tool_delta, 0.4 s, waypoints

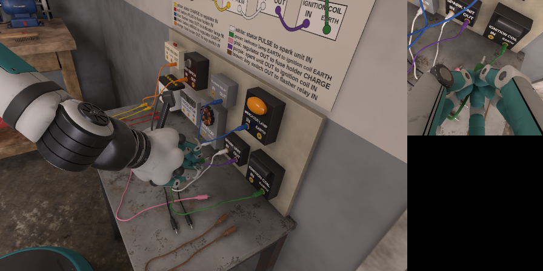R -8 357 389, 56 64 53, 26 47 -84, 6, tips 0 -12 146, 9 -4 145, 8 8 146, -4 10 145, -9 -5 145. Base. Camera 553, 3 59 80, 100 -5 0

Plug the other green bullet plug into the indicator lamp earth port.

R553480548499502501494t500508495i492504495m493492494r504490494l509505495
